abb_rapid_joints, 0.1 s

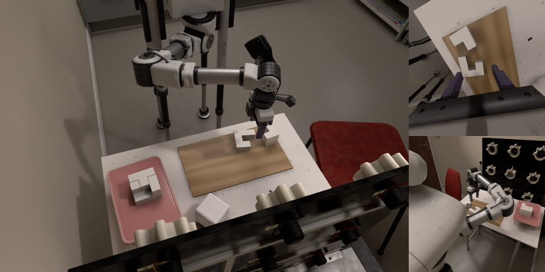R joints 49 105 -77 110 -71 97 -17, 680 69 127, -1 0 -100, 99 -15 -1, 67. Torso joints 480. Base. Camera 1216 -295 902, -57 19 -80, 30 95 1
MoveAbsJ [48.5,104.7,-77.4,109.8,-71.2,96.6,-17.2], vmax, fine, tool0;
g_MoveTo 66.6;
Set_torso [479.8];
Set_base [0.0,0.0,0.0];

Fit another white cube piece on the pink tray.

MoveAbsJ [41.9,104.2,-78.6,109.9,-72.2,95.7,-20.2], vmax, fine, tool0;
Set_base [0.0,0.1,0.0];
